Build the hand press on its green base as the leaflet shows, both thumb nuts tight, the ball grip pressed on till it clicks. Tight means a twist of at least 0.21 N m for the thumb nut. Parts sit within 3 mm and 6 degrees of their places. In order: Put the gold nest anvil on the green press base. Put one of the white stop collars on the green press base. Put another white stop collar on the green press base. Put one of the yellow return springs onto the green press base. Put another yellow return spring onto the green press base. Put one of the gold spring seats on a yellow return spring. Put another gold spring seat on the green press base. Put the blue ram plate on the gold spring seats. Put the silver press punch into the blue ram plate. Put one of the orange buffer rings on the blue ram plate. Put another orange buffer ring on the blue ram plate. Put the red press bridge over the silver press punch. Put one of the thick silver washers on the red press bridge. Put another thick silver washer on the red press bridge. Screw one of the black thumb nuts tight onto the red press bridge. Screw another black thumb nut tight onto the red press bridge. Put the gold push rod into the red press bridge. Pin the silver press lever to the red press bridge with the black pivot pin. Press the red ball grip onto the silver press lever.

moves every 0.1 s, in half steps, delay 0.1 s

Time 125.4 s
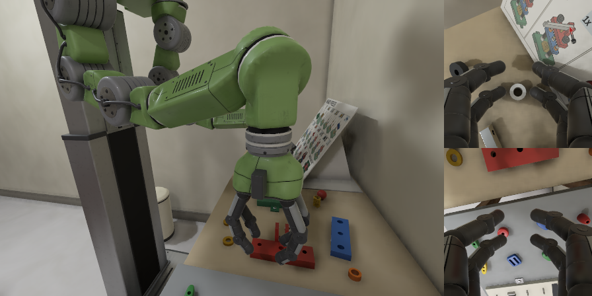C517 R513559317499600501589501455031t518476647i518523646m482524647r482477647e451504362 L572579479547577544568500427027t519522647i518479647m482479647r482522647e468524471

Lt500493498i500510497m500510497r500490497
Lt500489496i500515494m500516494r500484494
Lt500485495i500520492m500521492r500479492
Li500514494m500519492
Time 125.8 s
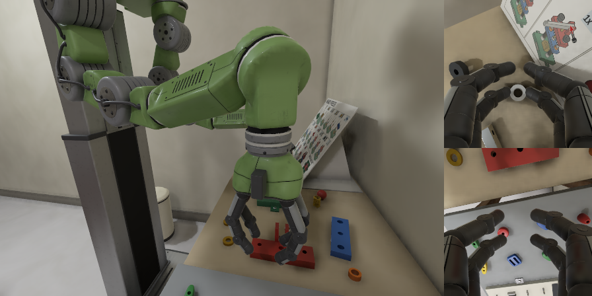C517 R513559317499600501589501455031t518476647i518523646m482524647r482477647e451504362 L572580479547577544568500427000t519509643i518495642m482485646r482516646e468524471

Li500507497
L500494500t500496498
L501474497
L498452492
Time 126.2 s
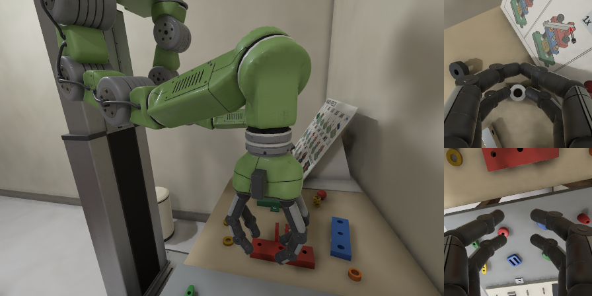C517 R513559317499600501589501455031t518476647i518523646m482524647r482477647e451504362 L572579479547577544568501427000t519508643i518496642m482485646r482516646e468524471

L477446467
L449450438
L428458424
L416460421
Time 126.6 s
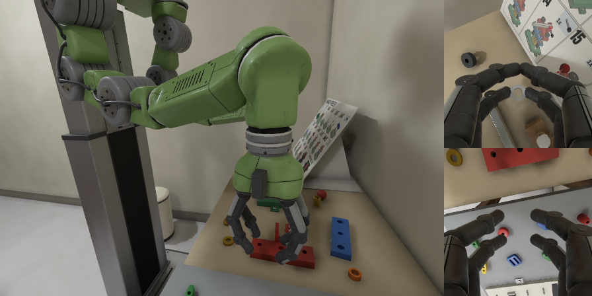C517 R513559317499600501589501455031t518476647i518523646m482524647r482477647e451504362 L566569470547577544568500426000t519508643i518496642m482485646r482516646e465523471

L410464427
L408464432
L413464430
L420462421
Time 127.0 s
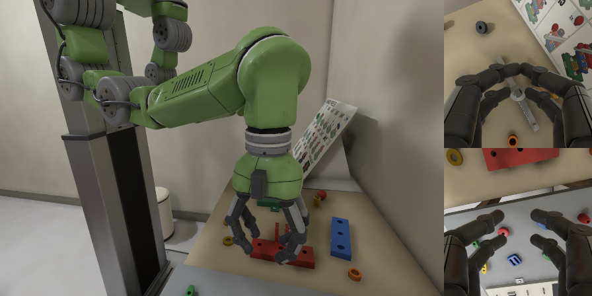C517 R513559317499600501589501455031t518476647i518523646m482524647r482477647e451504362 L547561455548576544568500426000t519508643i518496642m482485646r482516646e457520475

R500498500 L433458411
L449456403
L470456392
L486458388
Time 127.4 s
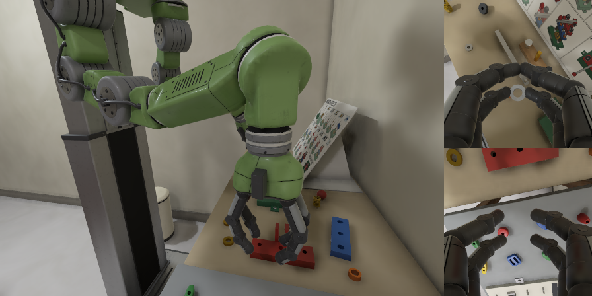C517 R513559317499600501589501455031t518476647i518523646m482524647r482477647e451504362 L535552437548576544568500426000t519508643i518496642m482485646r482516646e459516472

L499456386
L506456387
L510456385
L512458386
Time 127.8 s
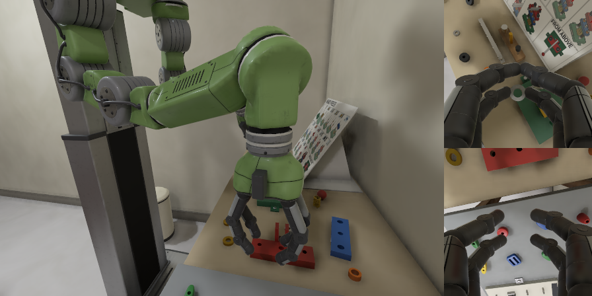C517 R513559317499600501589501455031t518476647i518523646m482524647r482477647e451504362 L535544413547576545568501427000t519508643i518496642m482485646r482516646e468510455

L512462391
L511470402
L507494434
L503518470
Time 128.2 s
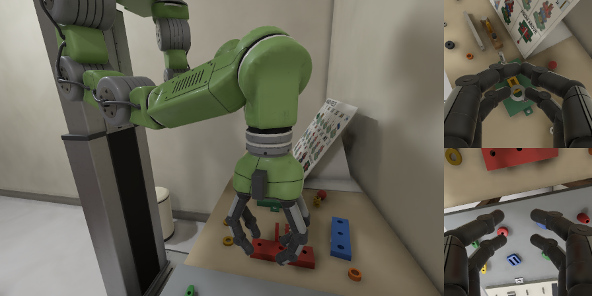C517 R513559317499600501589501455031t518476647i518523646m482524647r482477647e451504362 L538537391547576545568501427000t519508643i518496642m482485646r482516646e476501435

L499522494
hold
hold
hold
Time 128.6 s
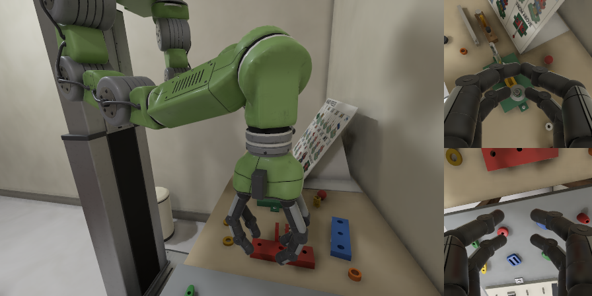C517 R513559317499600501589501455031t518476647i518523646m482524647r482477647e451504362 L538540389547577544568501427000t519508643i518496642m482485646r482516646e476501431

hold
L499500503t500494497i500509495m500522490r500478490
L500502504t500492496i500511494m500524489r500476489
L500508504i500512494
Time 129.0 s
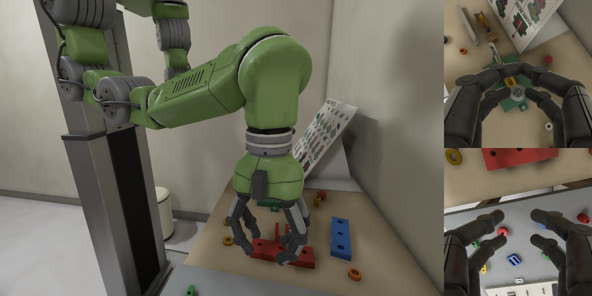C517 R513559317499600501589501455031t518476647i518523646m482524647r482477647e451504362 L538541389547577544568501427000t519508643i518496642m482485646r482516646e476501432

L500514504m500524488
L497530504
L497542504
L496538502r500476489
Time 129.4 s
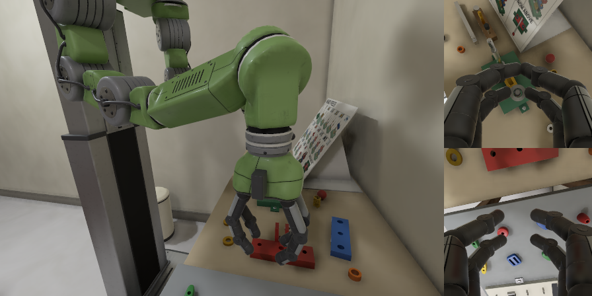C517 R513559317499600501589501455031t518476647i518523646m482524647r482477647e451504362 L538545389547577544568501427000t519508643i518497641m482485646r482515646e476503432

L498524501
L498516501
L497514504
L497530504
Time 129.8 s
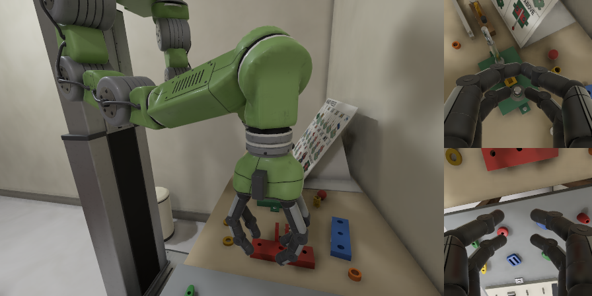C517 R513559317499600501589501455031t518476647i518523646m482524647r482477647e451504362 L538551389547577544568500427000t519508643i518497641m482485645r482516646e476507432

L498554505m500524489
L498576505
L501582506t500490496i500513494m500519492r500479491
L504584509r500482493
